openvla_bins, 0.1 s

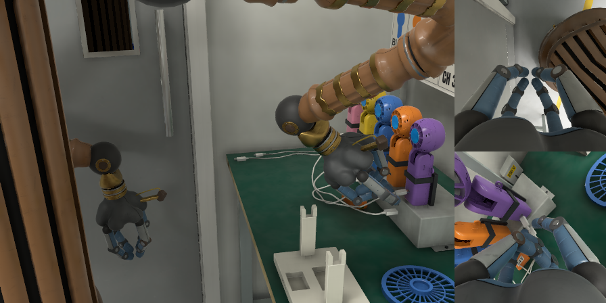R 354 91 1033, 77 59 26, -64 71 28, 0, tips 0 35 115, 18 0 179, 0 -7 139, -17 0 179. L -249 263 1269, 16 87 46, 82 14 -56, 16, tips 0 18 179, 18 0 178, 0 -18 179, -17 0 178. Base. Camera 1386, -4 -92 -38

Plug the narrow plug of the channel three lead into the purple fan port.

128 128 128 128 128 128 0 128 128 128 126 128 128 128 128 128 131 128 127 128 128 128 128 128 128 21 128 128 128 128 128 128 128 128 128 128 128 128 128 128 128
